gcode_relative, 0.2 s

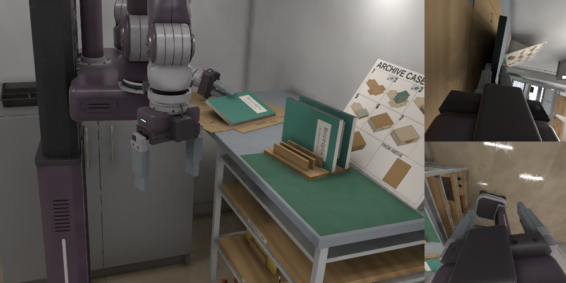R 70 -485 183, 0 0 -100, -89 -45 0, 94. L 405 377 55, 71 -63 -32, 16 -31 94, 20. Base. Camera -29 -1225 552, 21 90 -38, 98 -21 5

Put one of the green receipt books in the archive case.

T2 G91 G1 X-0.5 Y-0.3 Z-5.6 A2.6 B1.2 C0.0 S26.1
